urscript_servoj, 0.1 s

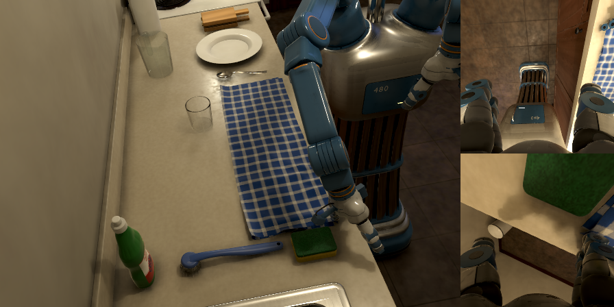R joints 29 71 26 47 -28 54 153, 659 -301 45, 22 29 -93, -93 -24 -29, 115, tips 0 -72 116, 14 72 117, -15 71 117. L joints -46 50 -25 78 2 64 117, 494 -68 250, 0 0 -100, 0 -100 0, 115, tips 0 72 116, 15 -71 117, -15 -71 117. Torso joints 305. Camera 1161 -578 850, -71 2 -70, 14 98 -12
servoj([0.5103, 1.2323, 0.4560, 0.8193, -0.4835, 0.9404, 2.6717]) # right
rq_move(0) # right
set_thumb([0.000, -0.072, 0.116]) # right
set_index([0.014, 0.072, 0.117]) # right
set_middle([-0.015, 0.071, 0.117]) # right
servoj([-0.8009, 0.8736, -0.4400, 1.3684, 0.0264, 1.1169, 2.0358]) # left
rq_move(0) # left
set_thumb([0.000, 0.072, 0.116]) # left
set_index([0.015, -0.071, 0.117]) # left
set_middle([-0.015, -0.071, 0.117]) # left
set_torso([0.305])

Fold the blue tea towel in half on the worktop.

servoj([0.5085, 1.2385, 0.4588, 0.8053, -0.4814, 0.9429, 2.6644]) # right
set_thumb([0.000, -0.071, 0.116]) # right
set_index([0.015, 0.069, 0.118]) # right
set_middle([-0.015, 0.070, 0.117]) # right
servoj([-0.8005, 0.8742, -0.4399, 1.3671, 0.0266, 1.1177, 2.0357]) # left
